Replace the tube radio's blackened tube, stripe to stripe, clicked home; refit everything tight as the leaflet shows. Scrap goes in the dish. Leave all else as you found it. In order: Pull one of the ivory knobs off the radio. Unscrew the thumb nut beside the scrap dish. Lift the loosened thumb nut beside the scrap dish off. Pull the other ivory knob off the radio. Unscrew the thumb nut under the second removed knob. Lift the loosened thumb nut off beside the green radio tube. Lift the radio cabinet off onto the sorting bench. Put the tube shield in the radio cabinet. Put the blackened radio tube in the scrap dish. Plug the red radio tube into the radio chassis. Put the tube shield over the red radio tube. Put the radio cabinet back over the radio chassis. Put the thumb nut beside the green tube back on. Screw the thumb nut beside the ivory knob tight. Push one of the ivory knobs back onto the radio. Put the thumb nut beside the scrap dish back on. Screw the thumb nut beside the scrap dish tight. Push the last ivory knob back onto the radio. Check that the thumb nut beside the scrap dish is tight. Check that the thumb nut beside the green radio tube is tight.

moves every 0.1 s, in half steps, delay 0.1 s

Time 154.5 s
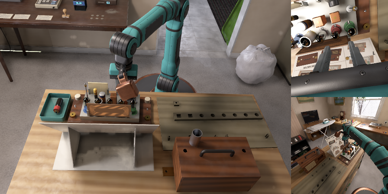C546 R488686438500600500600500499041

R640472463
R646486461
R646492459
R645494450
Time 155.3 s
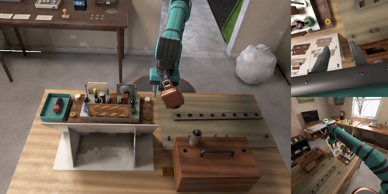C546 R527682424500600500600500499046

R606498391499500498503
R597500383
R592500379
R588500380
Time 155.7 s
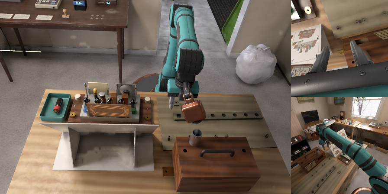C546 R542682408500600500600500499049

R583498384500498500504
R572498399
R558500420
R537500450
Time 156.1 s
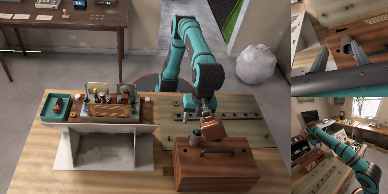C546 R555682389499600500600501499053

hold
hold
hold
hold
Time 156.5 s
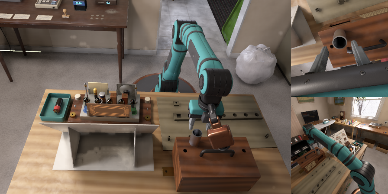C546 R558682385500600500600500499053

hold
hold
hold
hold
R498496501
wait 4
R500514503500500500495
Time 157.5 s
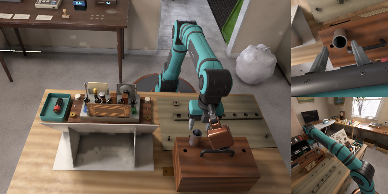C546 R558682385500600500600500499053

R501530502
R501544502
R501548502
R501544502
